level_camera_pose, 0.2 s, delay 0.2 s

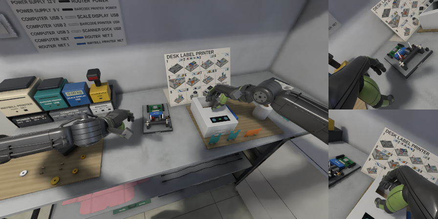R 216 408 469, -31 94 16, -32 -27 91, 30, tips 15 24 124, 21 69 126, 4 69 125, -12 70 122, -28 72 109. L -156 454 365, 9 97 24, -16 26 -95, 60, tips 15 -9 124, 24 -84 125, 6 -84 125, -10 -40 66, -21 -39 60. Base. Head 0 44. Camera 1380, 0 69 72, 100 0 0
R554602367469594516468473591030t500500500i500500500m500500500r500500500l500500500 L461613341509597524484526405060t500500500i500500500m500500500r500500500l500500500 B500500500 E500500

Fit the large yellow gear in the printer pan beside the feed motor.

R554602367469594516468474591030 L438614330510598516466519408060t500499500 E501500
